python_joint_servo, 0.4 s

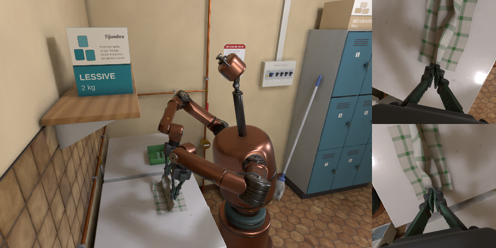R joints 140 46 -105 96 -63 67 160, 571 36 98, 24 7 -97, 97 0 24, 2. L joints 113 85 -79 110 -76 84 139, 572 240 97, 24 -5 -97, -97 1 -24, 3. Torso joints 198. Camera 734 1153 890, -22 -89 -39, -97 24 0
right.servo_j([2.444, 0.799, -1.828, 1.678, -1.101, 1.172, 2.799])
right.gripper.move(0.002)
left.servo_j([1.972, 1.487, -1.380, 1.914, -1.333, 1.469, 2.429])
left.gripper.move(0.003)
torso.move(0.198)

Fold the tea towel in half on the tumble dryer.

right.servo_j([2.442, 0.805, -1.812, 1.612, -1.065, 1.219, 2.727])
right.gripper.move(0.000)
left.servo_j([1.996, 1.459, -1.370, 1.845, -1.309, 1.515, 2.405])
left.gripper.move(0.005)
